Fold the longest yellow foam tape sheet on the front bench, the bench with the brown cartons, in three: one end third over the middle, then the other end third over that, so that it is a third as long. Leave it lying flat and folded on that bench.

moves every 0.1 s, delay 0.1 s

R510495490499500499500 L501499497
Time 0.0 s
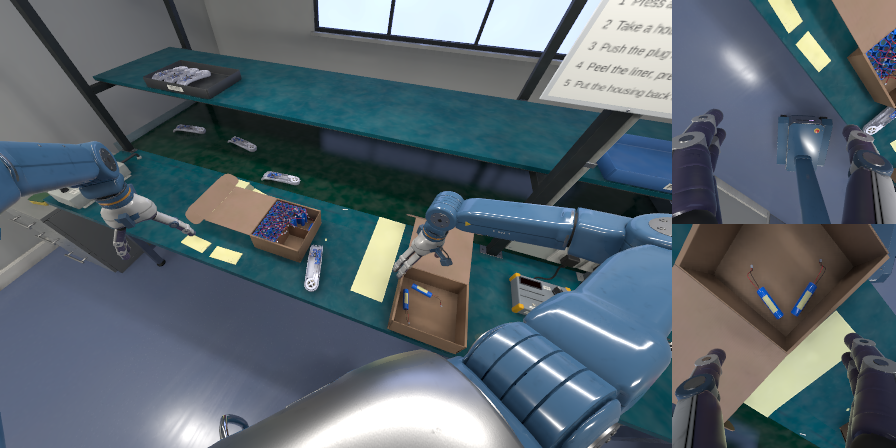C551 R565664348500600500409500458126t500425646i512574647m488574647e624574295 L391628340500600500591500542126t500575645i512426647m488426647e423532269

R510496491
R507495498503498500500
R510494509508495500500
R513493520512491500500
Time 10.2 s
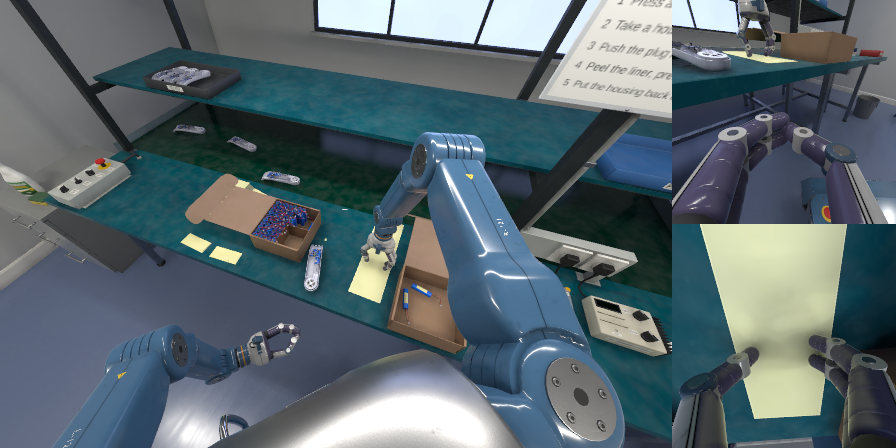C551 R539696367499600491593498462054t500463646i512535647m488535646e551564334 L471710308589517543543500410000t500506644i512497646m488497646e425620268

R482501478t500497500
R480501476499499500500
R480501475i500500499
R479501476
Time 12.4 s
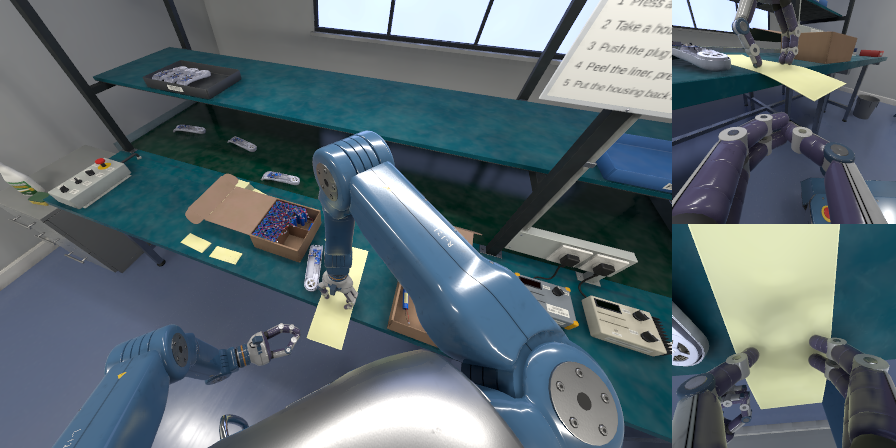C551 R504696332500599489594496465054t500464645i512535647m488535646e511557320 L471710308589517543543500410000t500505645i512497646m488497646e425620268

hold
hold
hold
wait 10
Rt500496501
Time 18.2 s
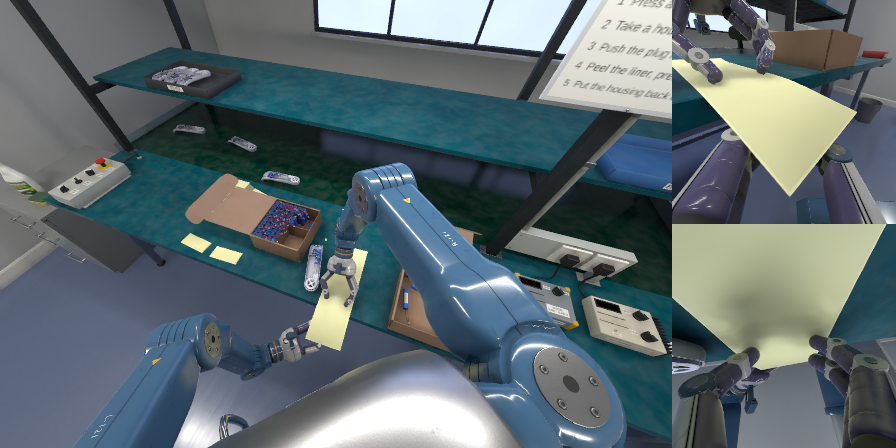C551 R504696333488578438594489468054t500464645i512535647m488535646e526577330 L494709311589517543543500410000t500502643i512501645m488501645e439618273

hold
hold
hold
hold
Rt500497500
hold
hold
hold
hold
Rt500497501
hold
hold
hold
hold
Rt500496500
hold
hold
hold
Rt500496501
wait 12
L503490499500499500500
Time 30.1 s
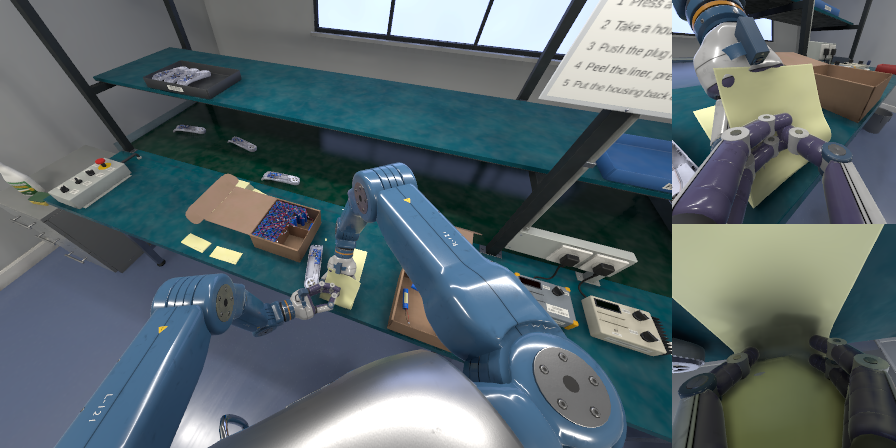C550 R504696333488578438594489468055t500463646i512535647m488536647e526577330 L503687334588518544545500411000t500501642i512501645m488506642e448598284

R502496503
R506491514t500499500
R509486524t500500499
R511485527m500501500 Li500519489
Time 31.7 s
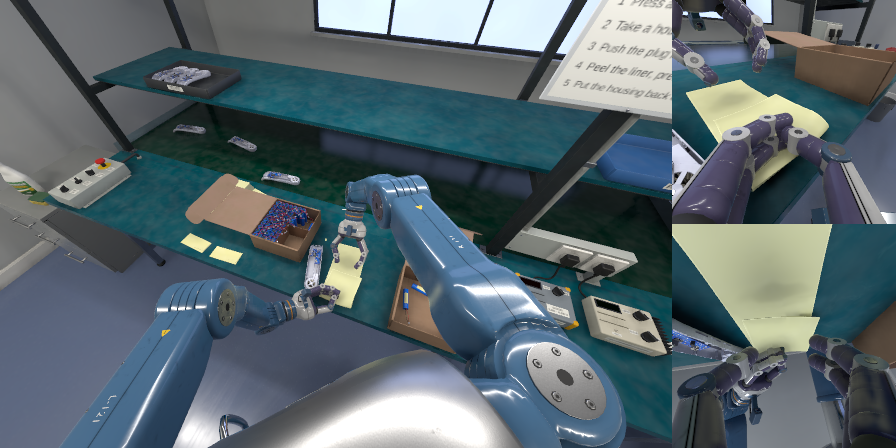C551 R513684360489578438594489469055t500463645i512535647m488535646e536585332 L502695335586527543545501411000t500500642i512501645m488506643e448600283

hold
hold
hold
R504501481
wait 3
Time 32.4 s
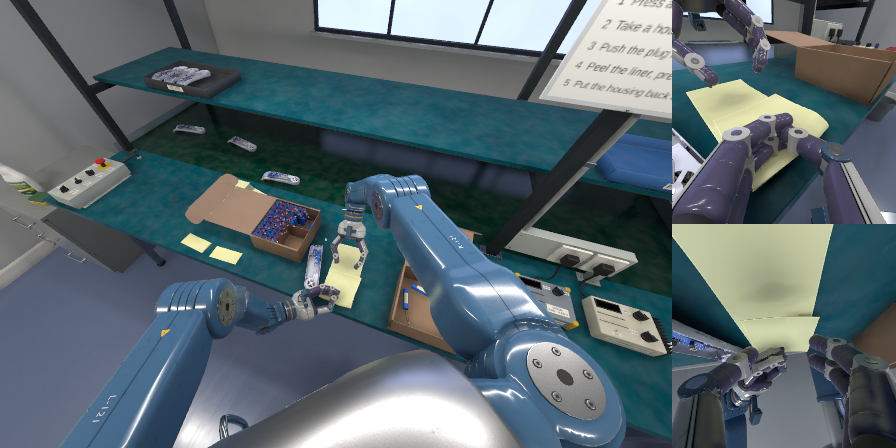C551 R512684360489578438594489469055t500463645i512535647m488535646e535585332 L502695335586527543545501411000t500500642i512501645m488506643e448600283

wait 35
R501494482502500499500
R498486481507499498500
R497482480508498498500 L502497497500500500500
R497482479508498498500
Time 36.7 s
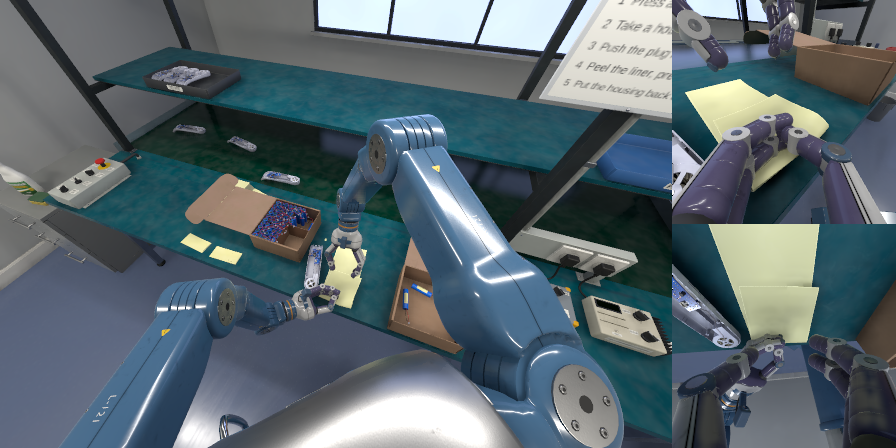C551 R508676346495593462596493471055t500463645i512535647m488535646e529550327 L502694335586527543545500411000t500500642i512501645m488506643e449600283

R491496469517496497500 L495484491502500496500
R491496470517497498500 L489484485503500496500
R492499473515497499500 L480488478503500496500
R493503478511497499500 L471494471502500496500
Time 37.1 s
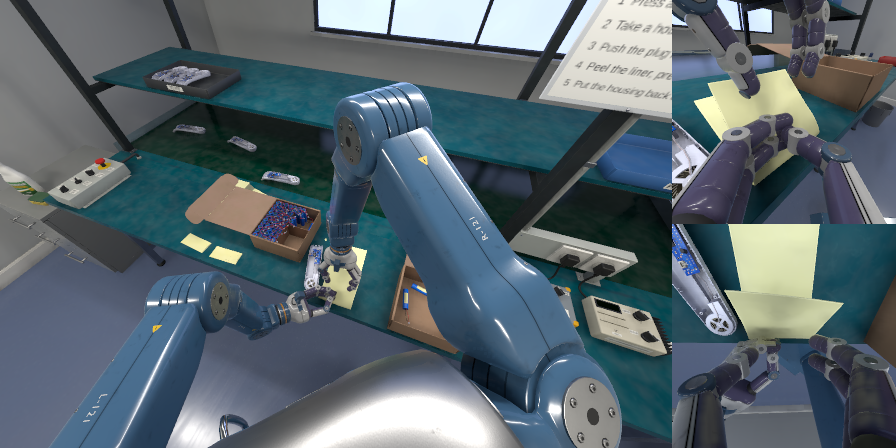C551 R505675335500599487597497476055t500463645i512535647m488535646e515539315 L497688329587521544545501411000t500500642i512501645m488506643e444596284

R495507486506498500500 L465498468501501496500
R497510492 L462501466t500494497i500505497m500500499
R499511495 L465504467t500497499i500502499m500497501
R500511495 L469506469t500499499i500500499m500496501
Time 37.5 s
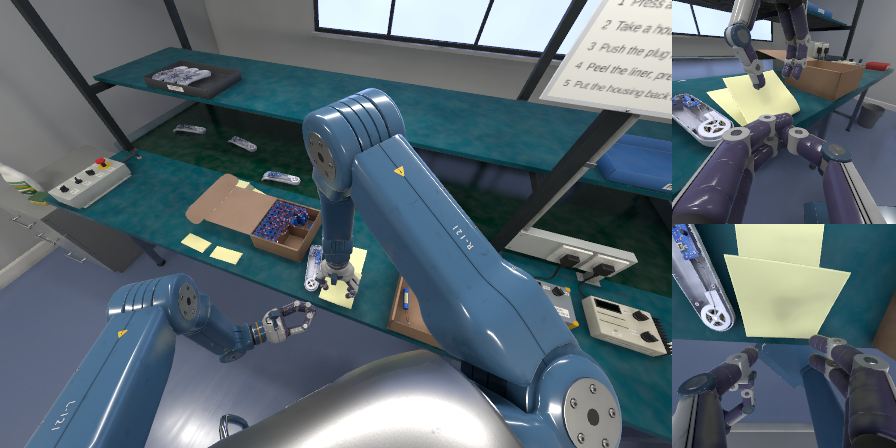C551 R504679332501600492597497477055t500463645i512535647m488535646e510540312 L483689317588518544545500411000t500501643i512500645m488504643e434597282

R499507495 L475507474t500501499i500500499m500496501
L482506481t500505501i500498501m500494503
L490503489i500498501m500494503
R499499495500500500500 L497500495t500504501
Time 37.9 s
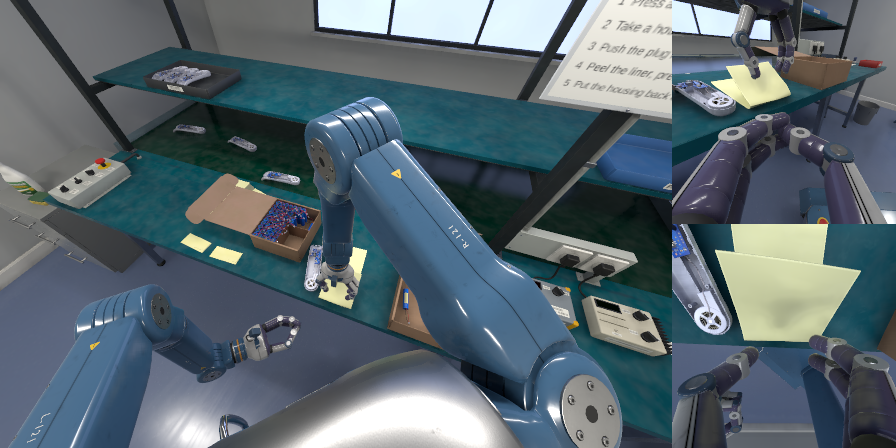C551 R504681332501600492597497477055t500463645i512535647m488535646e510544314 L473692307588517544545500411000t500502642i512498646m488502644e422600277

Lt500504501m500493503
hold
R499499494 Lt500505501
Li500498501m500492503
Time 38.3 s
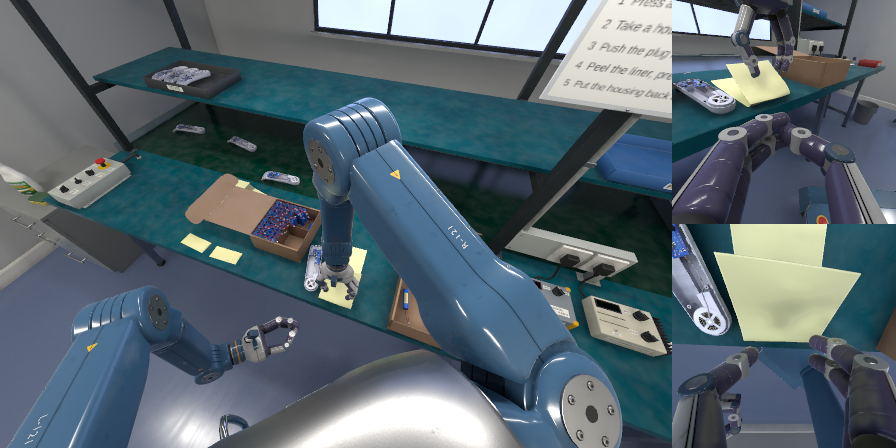C551 R504682332502600492597496477055t500463645i512535647m488535646e509544314 L472692307588517544545500410000t500503642i512498646m488502644e422600277

Lt500505501
Lt500505501m500491503
Lt500506502
R499501495t500499500i500502500m500502500 Lt500506502m500490504
R499510493 Lt500506501
R499520491501500501500 Li500498500
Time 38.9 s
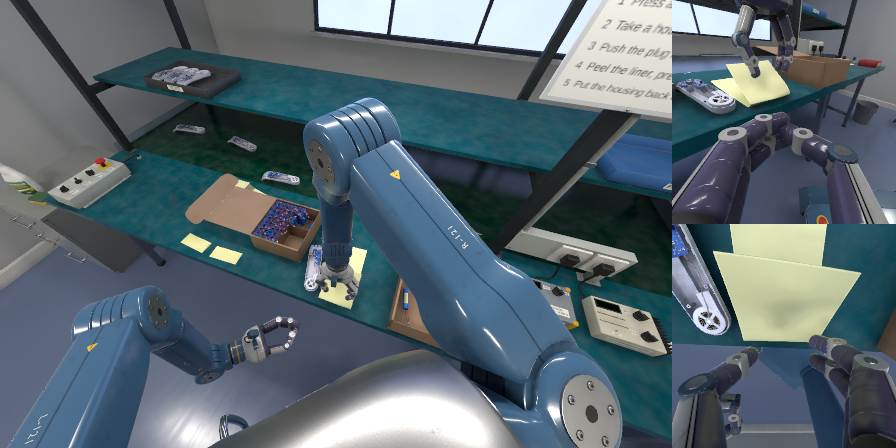C551 R504682332502600492597496477055t500463645i512535647m488535646e509544314 L472692307588517544545500410000t500504641i512497646m488503643e422600277

R499524492 Lt500506502
R499521494 Li500499500
R499517494
R499513494 Lt500505502
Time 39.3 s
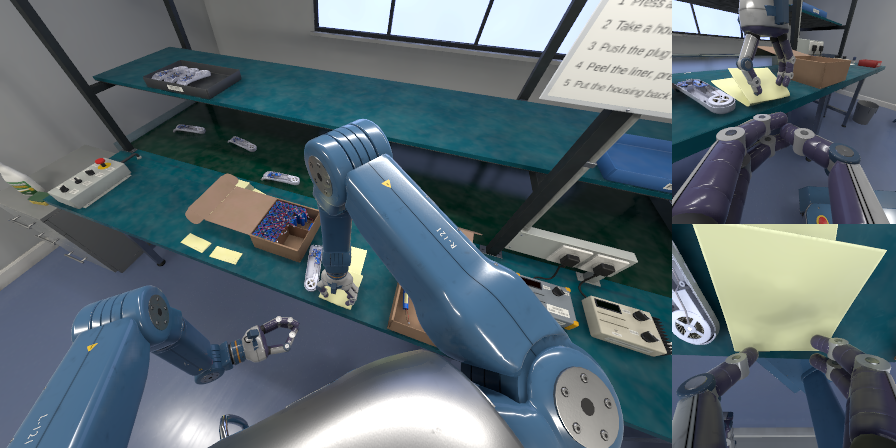C551 R504692331502600492597496477057t500462645i512537647m488536646e509554317 L472692307588517544545500410000t500505641i512495646m488503643e422600277

R500510493
R500507494 Li500501500
R500504494
hold
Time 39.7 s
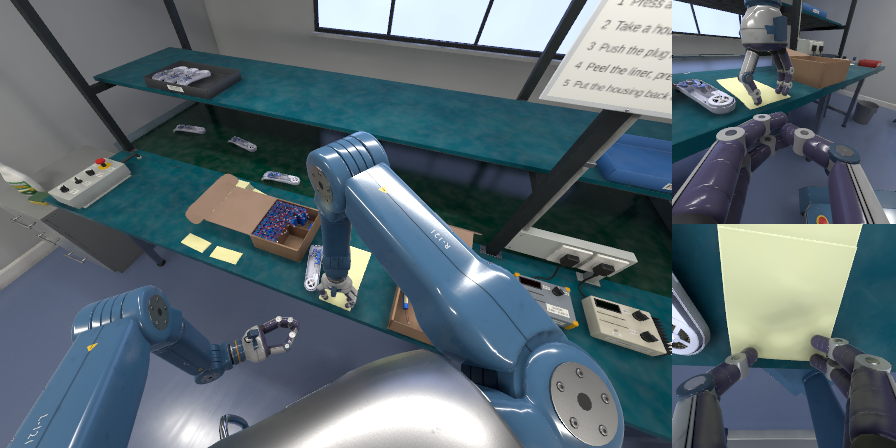C550 R504696332501600493597497477057t500462645i512537647m488537646e509557319 L472692307588517544545500410000t500505641i512495646m488503643e422600278

Rt500500501
hold
hold
R499497494 Li500501499
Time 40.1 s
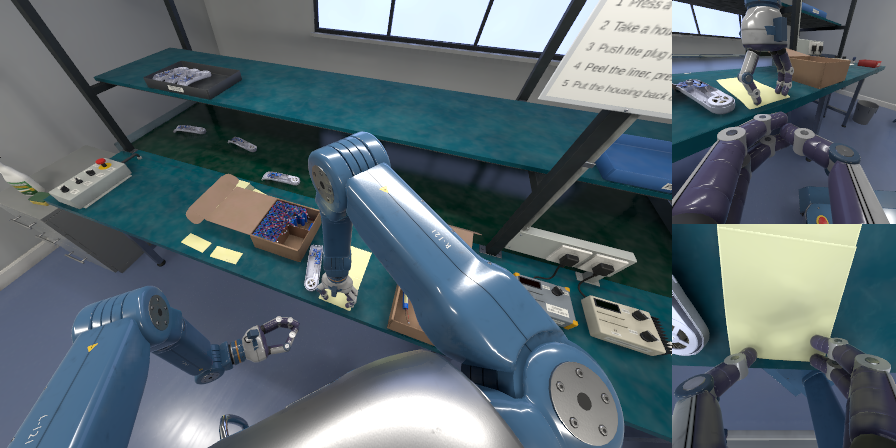C550 R504696332501600493597497477058t500461645i512537646m488537646e509557320 L472692308588517544545500410000t500505641i512496646m488503643e422600278

R498490494
R499481495499500500500
R500475496 Li500501500
R500482494499500501500
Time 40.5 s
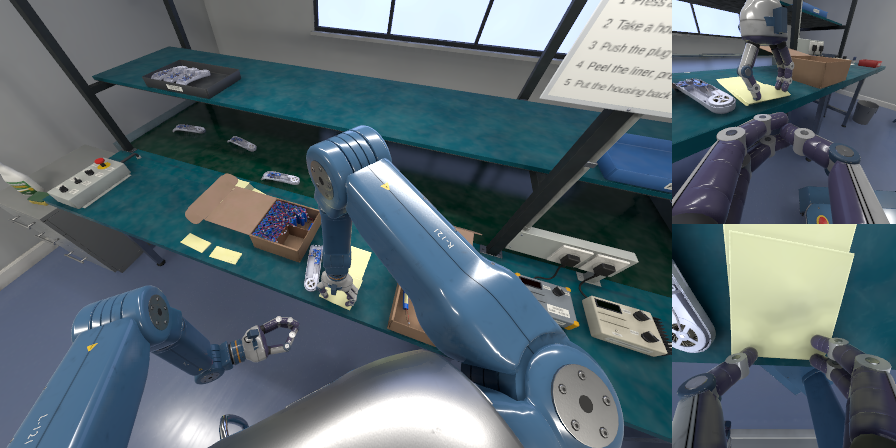C551 R504692332501600493597497477058t500462646i512537647m488537646e509553317 L472692307588517544545500410000t500505641i512496646m488503643e422600277

R499493494499500501500 Li500502500
hold
hold
Li500502499
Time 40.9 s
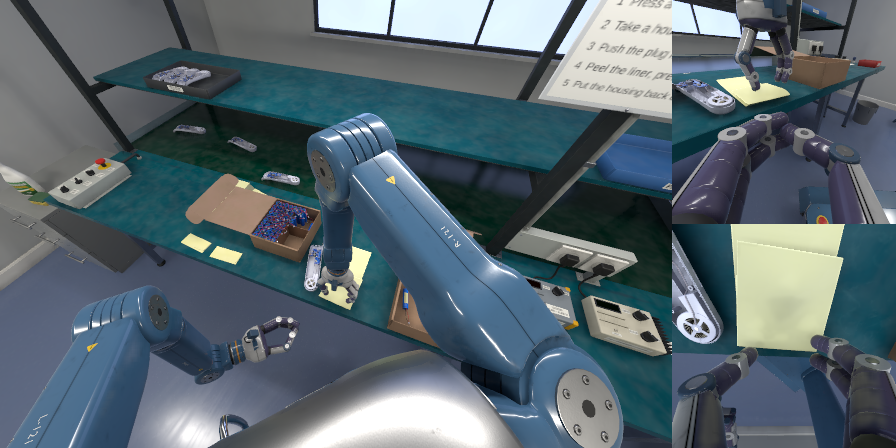C551 R504688333502600492597497477058t500462646i512537647m488537646e510550317 L472692307588517544545500410000t500505641i512497646m488503643e422600277

R499498494
hold
R499498495
Lm500489504
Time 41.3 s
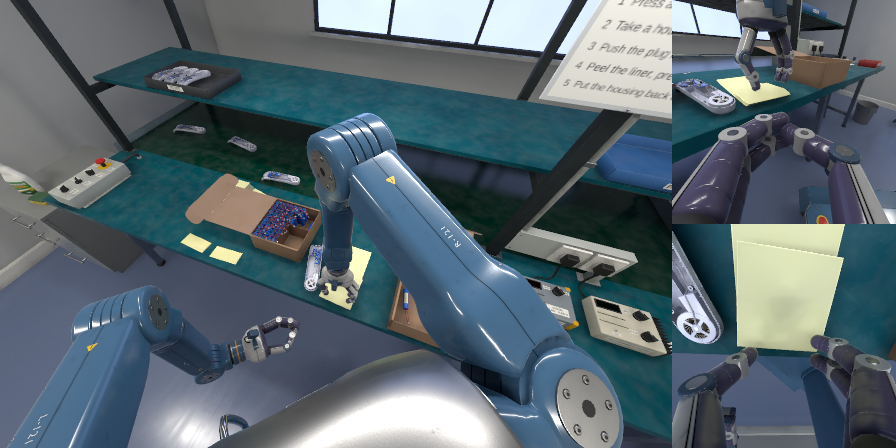C551 R504688333502600492597497477058t500462646i512537647m488537646e510549317 L472691307588517544545500410000t500505641i512497646m488503643e422600277

hold
hold
R500498497500490503500
R503497501501479504500
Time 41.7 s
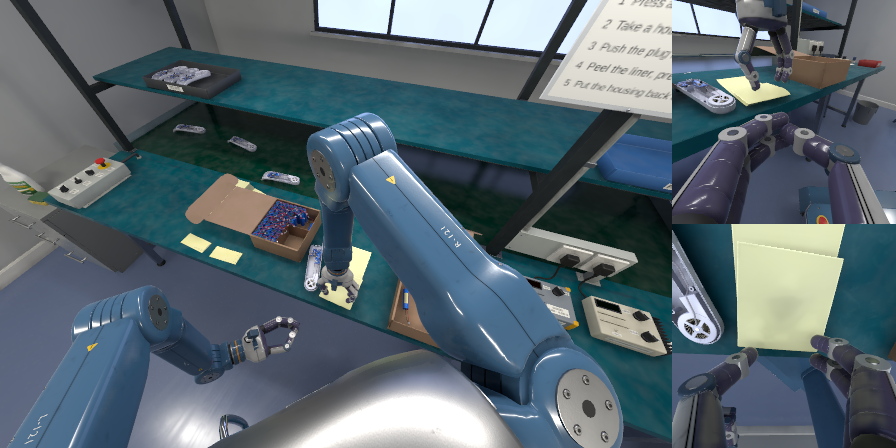C551 R504688333501600492598497479058t500462646i512537647m488537646e511549317 L472692307588517544545500410000t500505641i512497646m488502643e422600277

R506498507501467505500
R508499512501456505500
R509500514502451504500
R509500515503450504500
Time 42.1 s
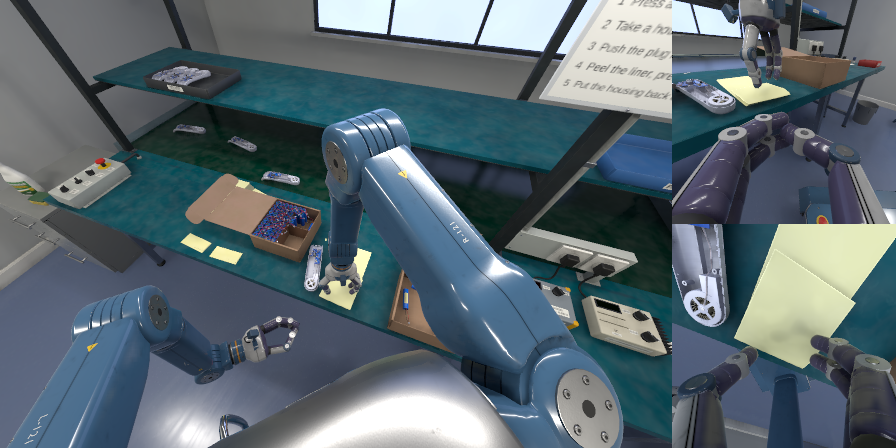C551 R507687338499600493594503533058t500462646i512537647m488537646e517549321 L472692307588517544545500410000t500505641i512497646m488502643e422600277

R508501516502451503500
R508501516502450503500
R508501517502450502500
R508501517502451502500
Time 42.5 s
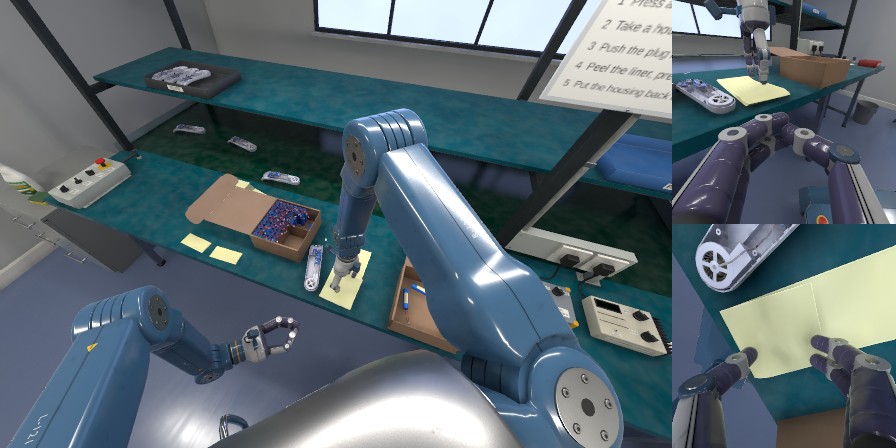C551 R510688345498600495553505585058t500462646i512537647m488537646e522551324 L472692307588517544545500410000t500505641i512497646m488502643e422600277

R508501517503450502500
R508501517503451502500
R507501517503451501500
R507501517502451500500
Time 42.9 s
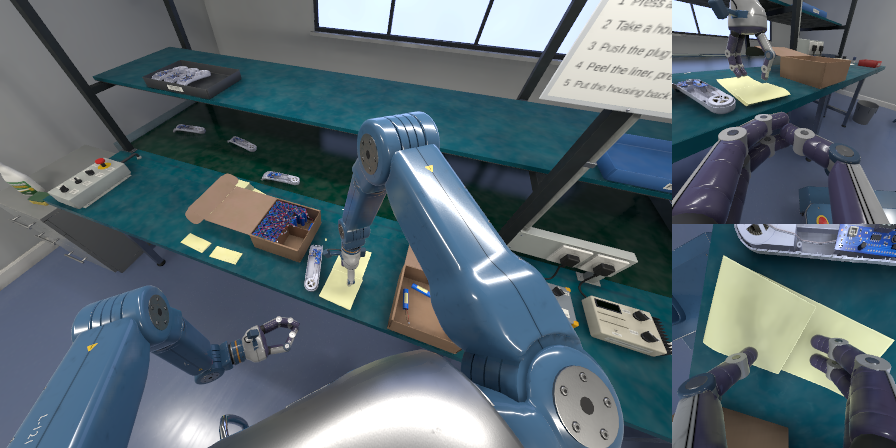C551 R513689354498600497481502598058t500462646i512537647m488537646e528553327 L472692307588517544545500410000t500505641i512497646m488502643e422600277

R506502517502450500500
R506502516503452500500
R505501512503462500500
R504502508502474500500
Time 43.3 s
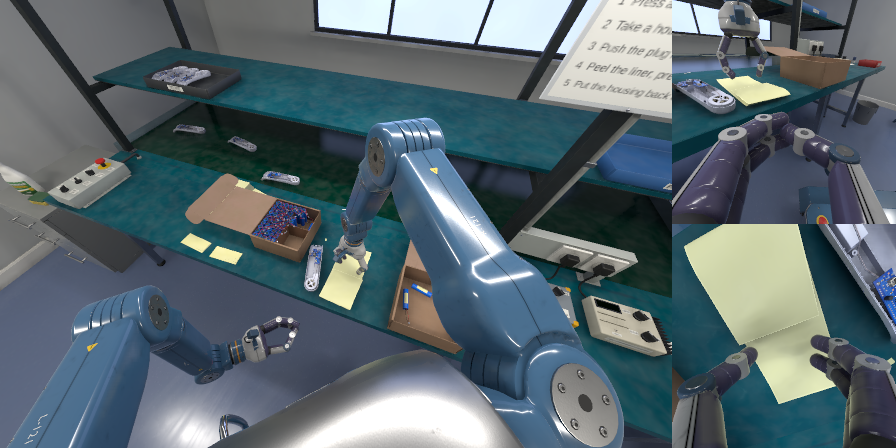C551 R516690362499600500416499554058t500462646i512537647m488537646e531556329 L472692307588517544545500410000t500505641i512497646m488502643e422600277

R502506503501486499500
R501511500
R501511498
R502509498
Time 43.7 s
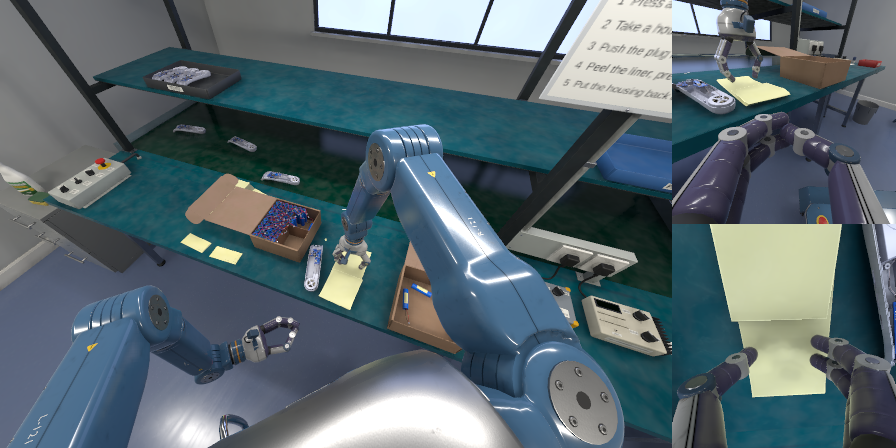C551 R516694364499600500407499538058t500462646i512537647m488537646e531560330 L472692307588517544545500410000t500505641i512497646m488502643e422600277

R502506498
R501504498
hold
hold
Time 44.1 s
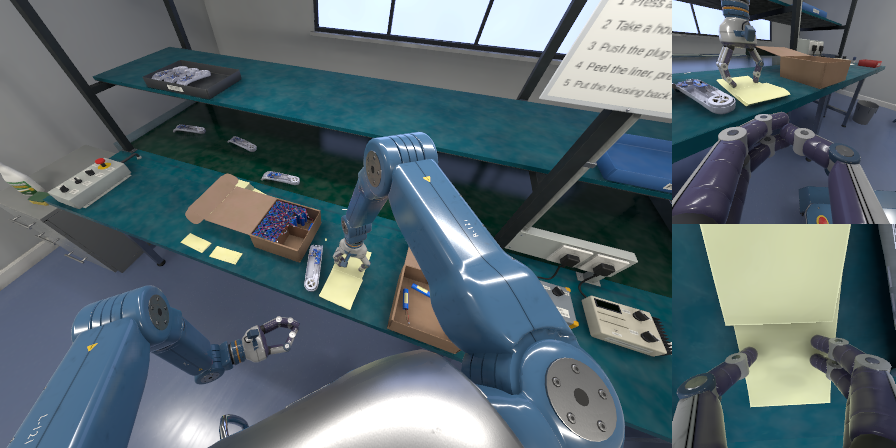C551 R516696364499600500407499538058t500461646i512537647m488537646e530562330 L472692307588517544545500410000t500505641i512497646m488502643e422600277

hold
R504501500500501501500t500501499
R508501502500502501500
R512501505500505500500
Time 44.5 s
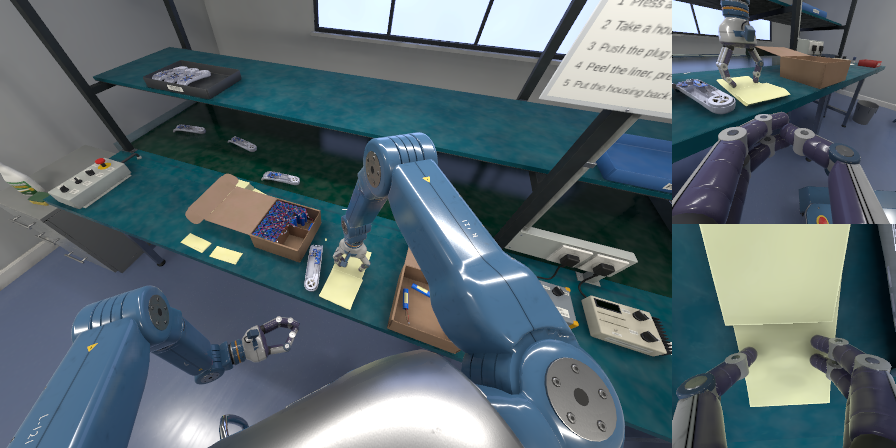C551 R517696364499600500408499538058t500462646i512537647m488537646e531562330 L472692307588517544545500410000t500505641i512497646m488502643e422600277

R516501507500509500500i500499500
R519501508500513500500i500498500 Lt500506502
R522500509500515499500
R523500509501517499500t500499501
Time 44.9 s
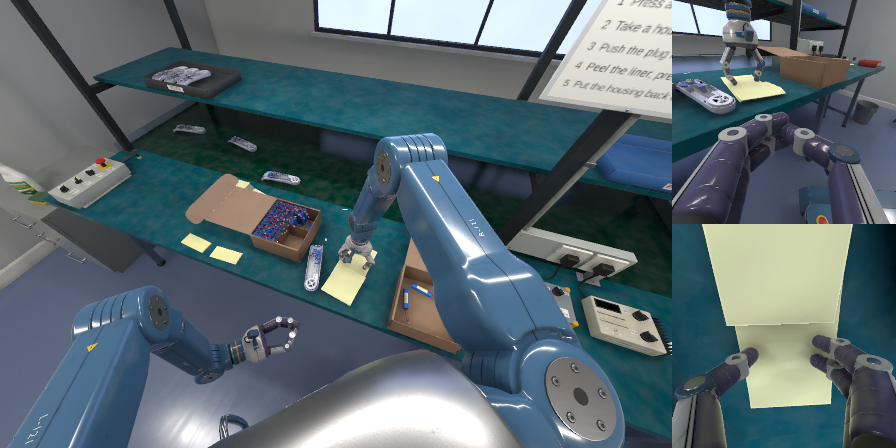C551 R522696368498600500413499549057t500463645i512539646m488537646e536563332 L472692307588517544545500410000t500505641i512497646m488502643e422600278

R522500509501519499500t500499501i500497500m500500501 Lt500505502
R521500508500520499500
R519500506500520500500i500499500 Lt500511504i500499501m500487506
R515501502500520500500t500498500
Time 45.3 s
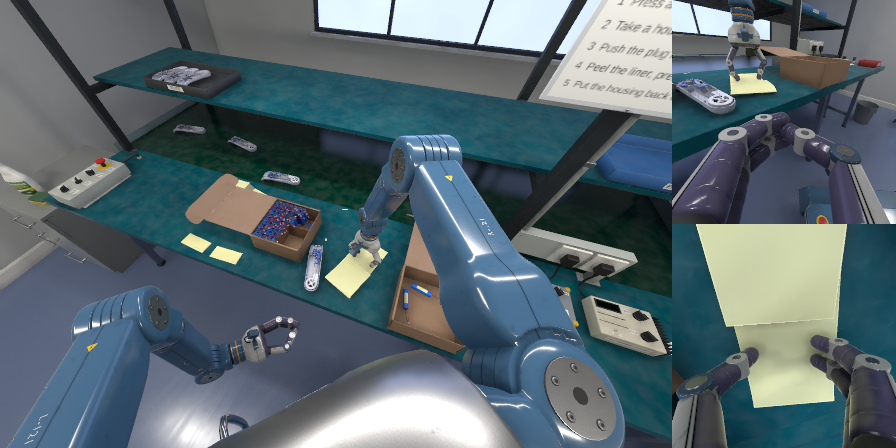C551 R531696372499600500432499573056t500463645i512536646m488537647e544564334 L472692307588517544545500410000t500505640i512497646m488502643e422600278

R512501500500520499500i500501500 Li500499500
R509501497500519499500t500497501 Lt500505501m500497501
R507501495500520499500 Lm500501500
R506501494500521499500t500497501 Lt500505500m500501499
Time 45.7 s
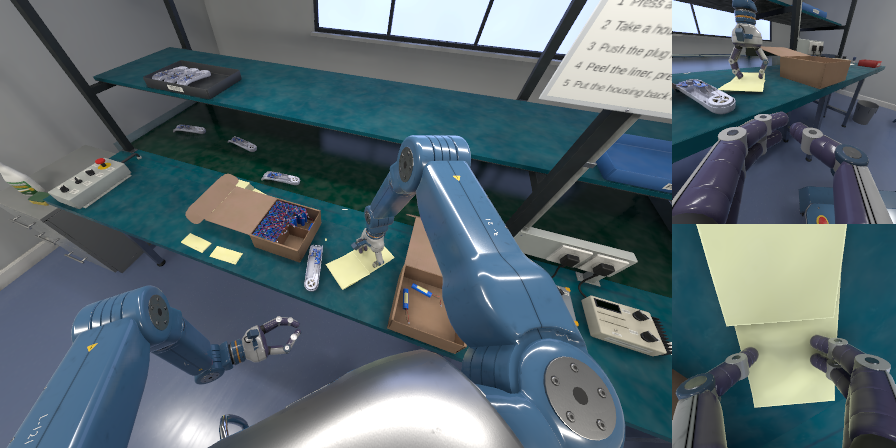C551 R534696373499600501455499589057t500463645i512537646m488537647e546564334 L472692307588517544545500410005t500516644i512496646m488491648e422600278

R505501493500520499500 Lt500494497i500508497m500509496
R504501491500520500500m500500499 Lt500482491i500516492m500517491
R503501491500521500500t500496500 Lt500474486i500521488m500522487
R503501492500521499500 Lt500480489m500517490
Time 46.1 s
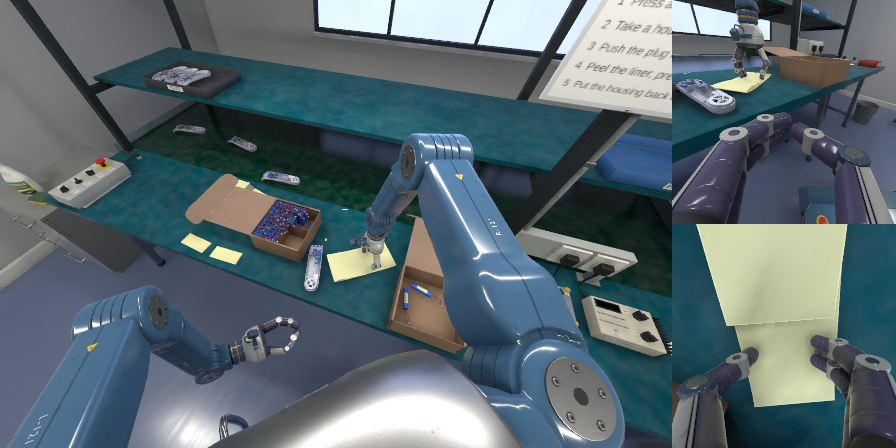C551 R535696371499600501483499599056t500463646i512537646m488537647e546563334 L472692307588517544545500410000t500509641i512503643m488501643e422600277

R502501492500520499500 Lt500489495i500510494m500508496
R501500492500520500500t500496500 Lt500497499i500504498m500502500
R501500492500520500500m500500501 Lt500503501i500499500m500498501
R502500492500519499500t500496501 Lt500508503i500495502m500494503
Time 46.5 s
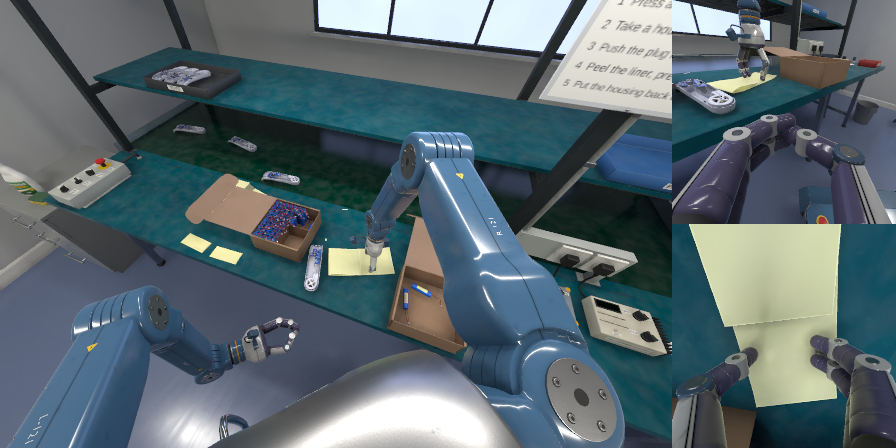C551 R535696369500600500508500600057t500462645i512536646m488537646e546563333 L472692307588517544545500410000t500507640i512504643m488502643e422600277

R502500493500517499500 Lt500509503i500494502m500493503
R502500494500511500500t500499500m500499500 Li500495502
Rt500504500i500497500m500496500 Lt500499500i500501500m500501500
R503501497t500508499i500494500m500494500 Lt500486494i500511495m500511495
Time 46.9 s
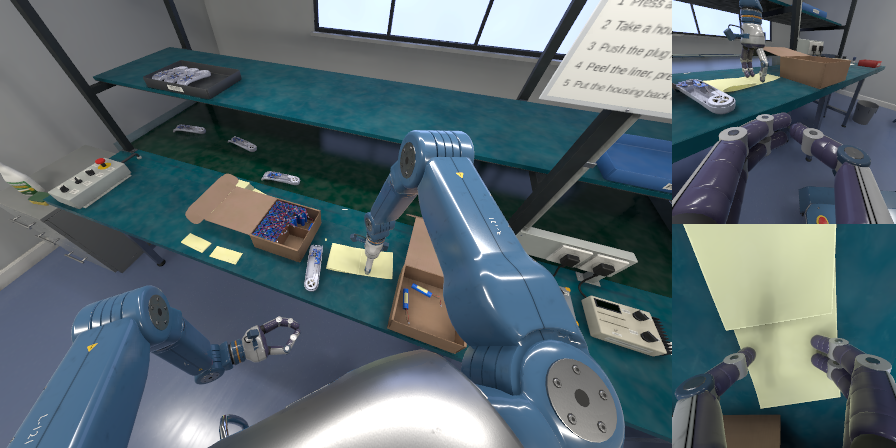C551 R534696367500600501531499595060t500460646i512537646m488538647e546562333 L472691307588517544545500410002t500516643i512498645m488496646e422600277

Rt500509498i500493499m500492499 Lt500476488i500518490m500519490
Lt500479489i500516490m500517490
Rt500505499i500496499 Lt500486493i500512493m500510494
Rt500494502i500506501m500501501 Lt500493497i500506496m500505497
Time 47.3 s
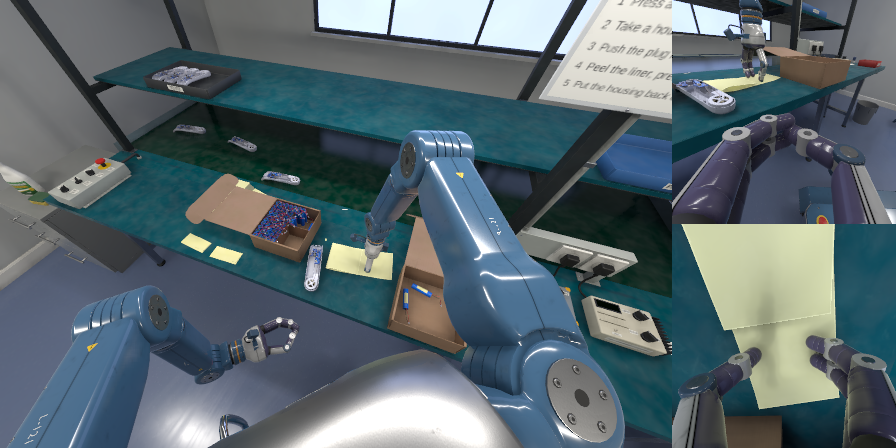C551 R534696368500600501531499595048t500468644i512531646m488536646e546562333 L472692307588517544545500410000t500507640i512503643m488503643e422600277

Rt500493502m500502501 Lt500499500i500502499m500501500
Lt500505502i500497502m500496502
Rt500493501m500502501 Lt500509503i500494503m500493503
Rt500493500i500503500
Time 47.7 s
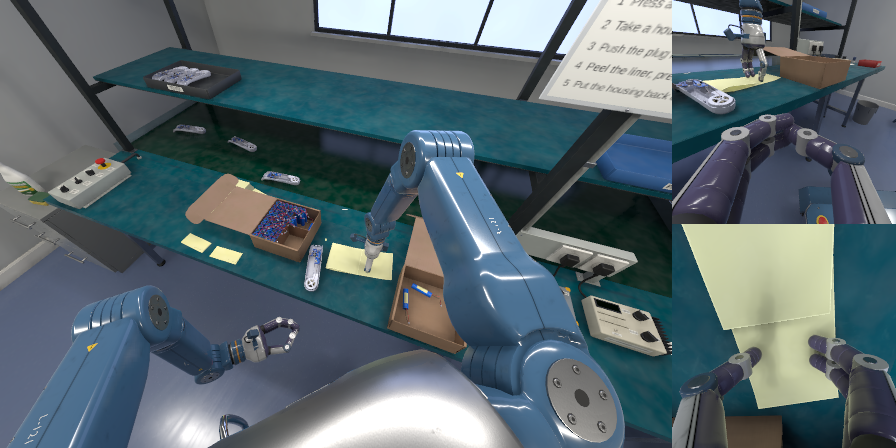C551 R534696368500600501531499595052t500466645i512535647m488536646e546562333 L472692307588517544545500410000t500509641i512501644m488501644e422600278

R503500496500504499500t500492500i500504500 Lt500505502i500497501m500497501
R503501494500509499500 Lt500490496i500508496m500508496
R502501492500514499500t500498500i500501500m500502500 Lt500478490i500517491m500517491
R501500491499518499500t500500501i500499500 Lt500476487i500518489m500519489
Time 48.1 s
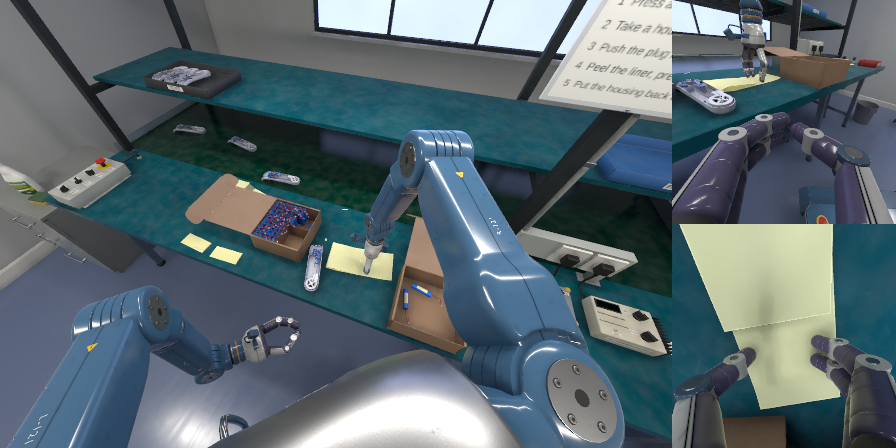C551 R534696367500600501539499592061t500460645i512538647m488538647e545561333 L473692307588517544545500410000t500511642i512501644m488500644e422600277

R500500491499520500500t500501500 Lt500485492i500512493m500511494
R499500492500520500500m500499500 Lt500493496i500506496m500506497
R499500492500520499500t500501500m500498500 Lt500499500i500501499m500501500
R499500492499520499500m500497500 Lt500506502i500496502m500496502
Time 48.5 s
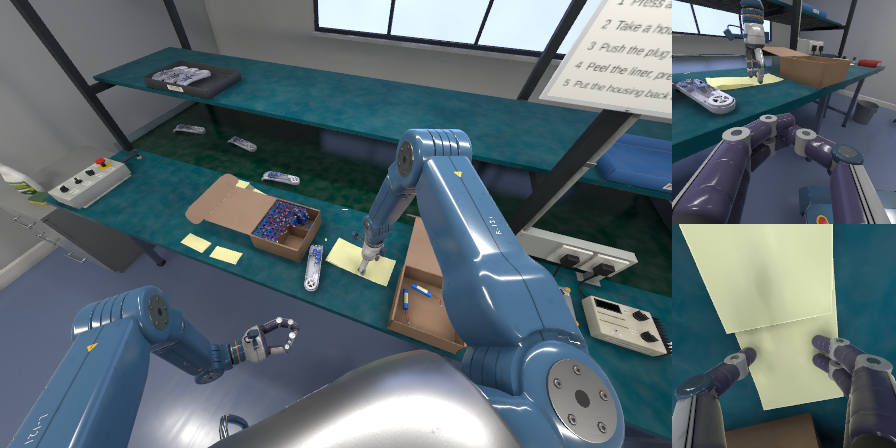C551 R532696365500600501560499580061t500461645i512538647m488540647e544561333 L472692307588517544545500410000t500507640i512503643m488502643e422600277

R499500493499520500500i500498500m500496500 Lt500509503i500494503m500494503
R498500494500520500500
R498500494500520500500m500495500 Lt500504502i500498501m500497501
R498500494499520500500i500498500 Lt500489496i500508496m500508496
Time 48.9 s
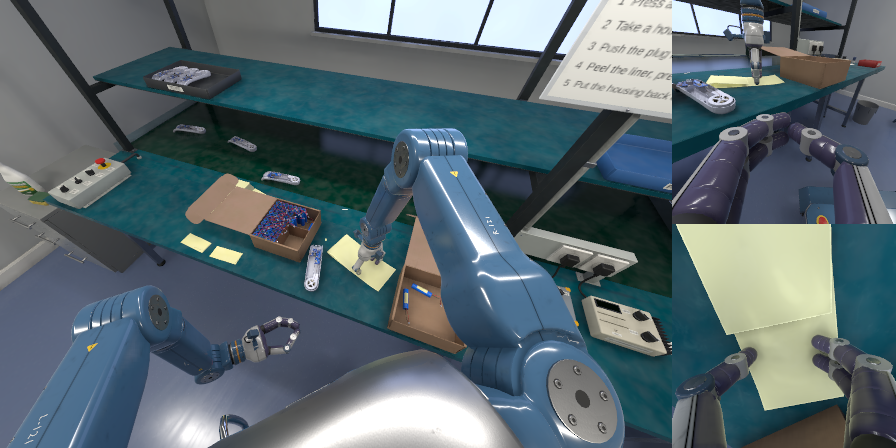C551 R530696363501600501583499556060t500462645i512538646m488540646e541561333 L472692307588517544545500410001t500515643i512497646m488497646e422600277

R496500494499520500500m500495500 Lt500478489i500517490m500517490
R494501495500520499500m500495500 Lt500476487i500519489m500518489
R493501496500520499500m500495500 Lt500485492i500512493m500512493
R492500495500520500500m500494500 Lt500493497i500506497m500506498
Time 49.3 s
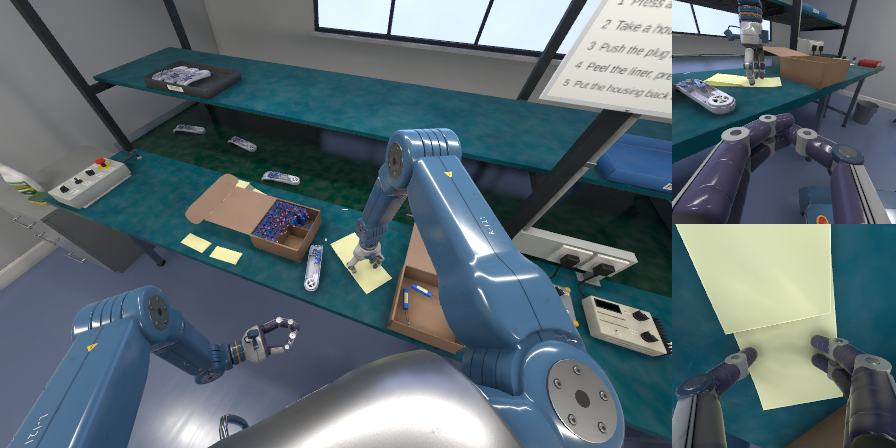C551 R527696362501600501595498531059t500462645i512537646m488539646e538561332 L472692307588517544545500410000t500506640i512503643m488503642e422600277

R491500495500520501500 Lt500499500i500501500m500501500
R491501495500520500500 Lt500505502i500497502m500496502
R490501496500520500500 Lt500508503i500494503m500494503
R488501496500520500500i500499501 Li500495502m500495502
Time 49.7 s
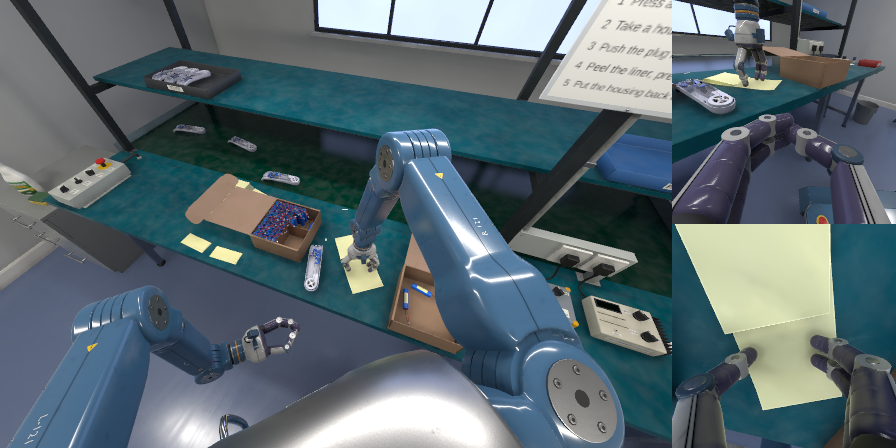C551 R523696361501600500600499502058t500462645i512536646m488538647e533561331 L472692307588517544545500410000t500509642i512501644m488501644e422600277

R487501496500520500500 Lt500504501i500497501m500497501
R485501494500520500500m500494501 Lt500490496i500508496m500508496
R485501493500520501500m500496500 Lt500479489i500517491m500517491
R486501492500519501500m500502500 Lt500477487i500519489m500519489
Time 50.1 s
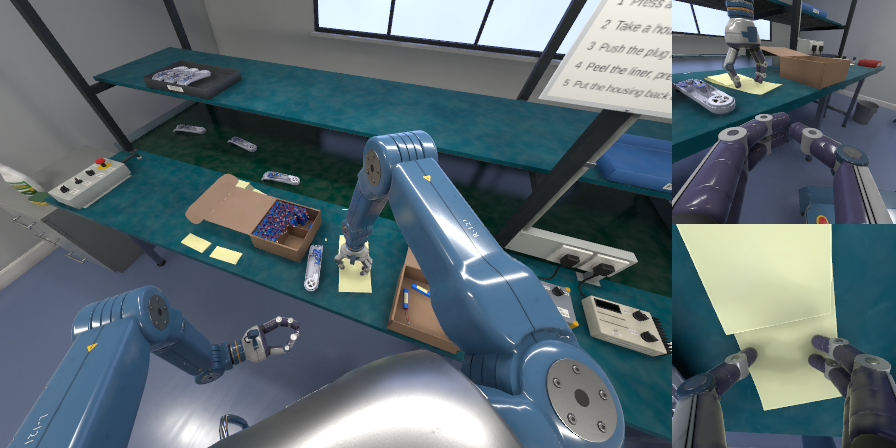C551 R516696360502600500597498474057t500462645i512538647m488534647e528561329 L472692307588517544545500410000t500510642i512500645m488500644e422600277

R487501490500517501500 Lt500485492i500512493m500512493
R488501488500515501500m500503500 Lt500493496i500506496m500506496
R489501487500512501500i500497500 Lt500499500i500501499m500501500
R491501487500509500500 Lt500505502i500496501m500496502
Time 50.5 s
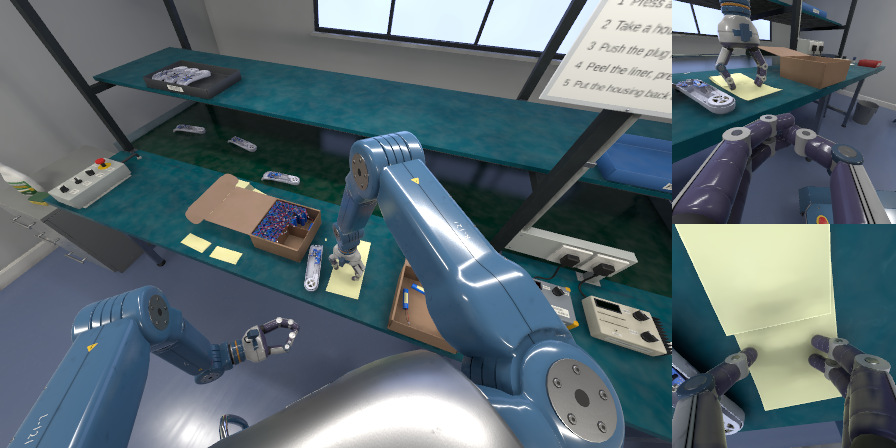C551 R510696357501600500588499452057t500462646i512537647m488536647e523561327 L472692307588517544545500410000t500507641i512502644m488502643e422600277

R494501488500505500500 Lt500508503i500494503m500494503
R496501490500503501500i500498500 Li500495502
R498501493i500498499m500502500 Lt500504501i500498501m500497501
Lt500490496i500508496m500508496
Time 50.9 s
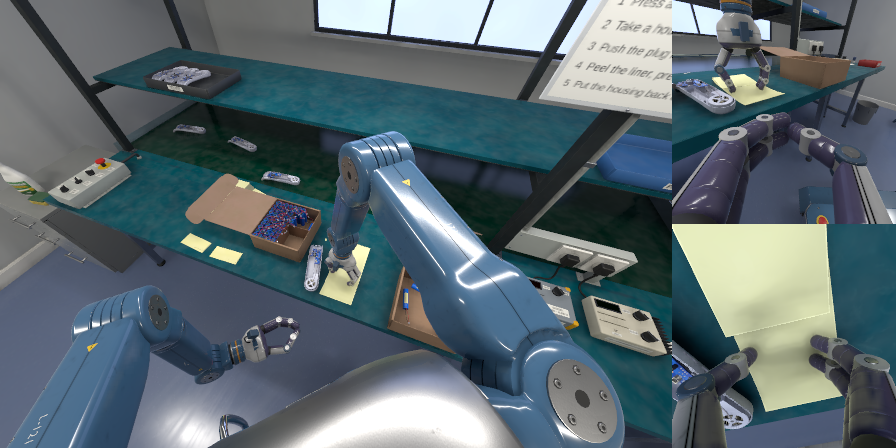C551 R508696353502600500584498447057t500462646i512537647m488536647e520560326 L472692307588517544545500410000t500513643i512498646m488498646e422600277

Ri500499500 Lt500479490i500517491m500517491
Rm500503500 Lt500477487i500519489m500518489
Ri500501500 Lt500485492i500512493m500512493
R501496498i500502500 Lt500493496i500506496m500506496
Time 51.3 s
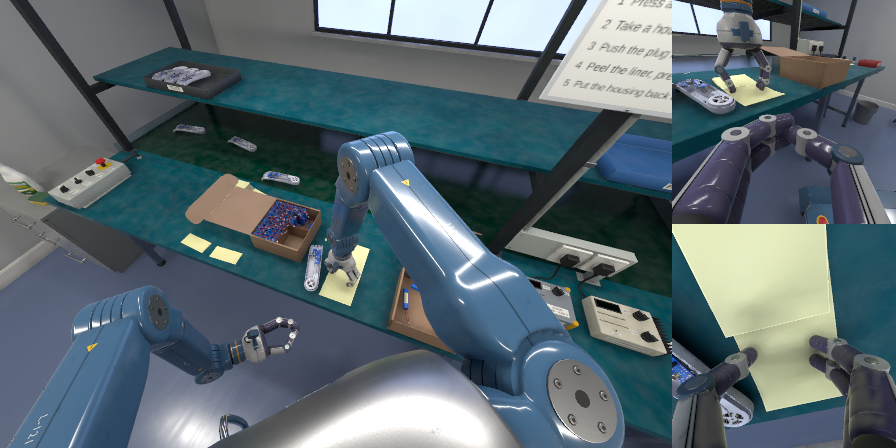C551 R507696353501600500584499446057t500462645i512535646m488536646e520560326 L472692307588517544545500410000t500506640i512503643m488503643e422600277

R501490498t500502500i500501500m500501500 Lt500499500i500501499m500501500
R503486504499496501500t500503500i500498500m500497500 Lt500505502i500497502m500496502
R507485510498490501500t500501500i500499500m500499500 Lt500508503i500494503m500494503
R511489517497486501500m500498500
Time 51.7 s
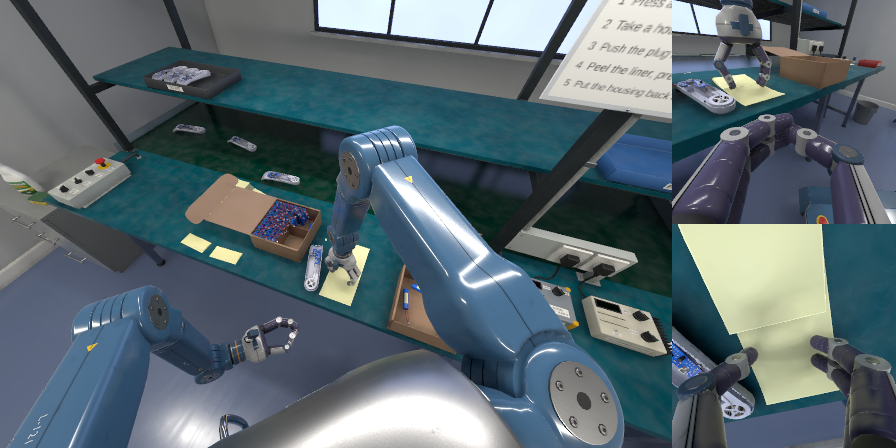C551 R508692354500600498587499450055t500464646i512536646m488537646e523556326 L473691307588517544545500410000t500509642i512501644m488500644e422600277

R514495522496484501500 Lt500504502i500497501m500497501
R513503519497486500500 Lt500490496i500508496m500508496
R509508513499490500500 Lt500479489i500517490m500517490
R505510505500494500500 Lt500477487i500519489m500519489
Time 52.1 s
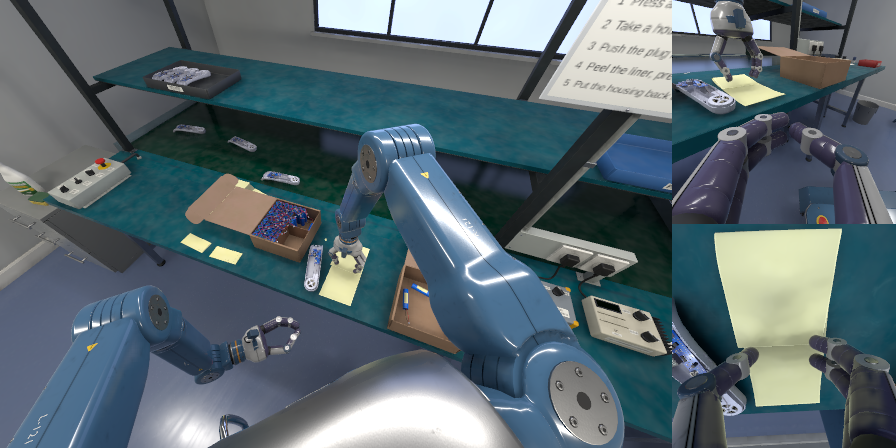C551 R512691362500600494595498468055t500463645i512535646m488536646e528559329 L472692307588517544545500410000t500513643i512498645m488498645e422600277

R502509500 Lt500485492i500512493m500512493
R501508498 Lt500493497i500506497m500506497
R501505499 Lt500499500i500501500m500501500
R501503498 Lt500505502i500497502m500496502
